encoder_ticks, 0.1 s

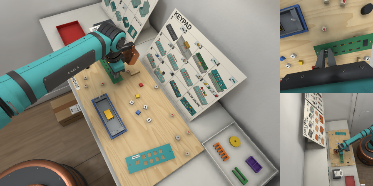R joints -21 12 89 0 78 23, 736 253 72, 0 0 -100, 4 100 0, 11. Camera 549 -165 721, 31 37 -87, 84 -54 7
1814,2188,3060,2046,2941,2308,11

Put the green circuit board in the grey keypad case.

1841,2150,3085,2046,2954,2282,0
